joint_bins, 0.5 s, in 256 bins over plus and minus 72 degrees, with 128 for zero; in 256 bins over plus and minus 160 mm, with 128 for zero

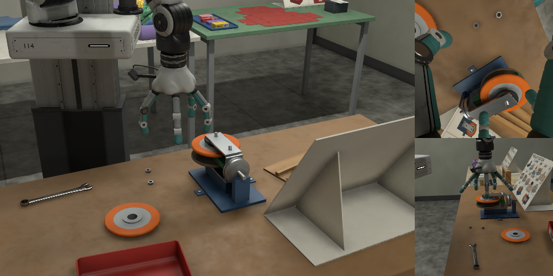R joints -48 29 119 0 32 -65, 364 337 166, 0 0 -100, -39 92 0, 136, tips 0 -75 146, 113 -36 129, 45 62 147, -44 61 146, -112 -37 129. Torso joints 861. Camera 1439 381 664, -89 3 -45, 3 100 1

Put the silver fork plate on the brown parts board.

119 137 106 129 140 137 171 128 136 128 128 128 128 120 117 128 133 121 128 128 128 128 128
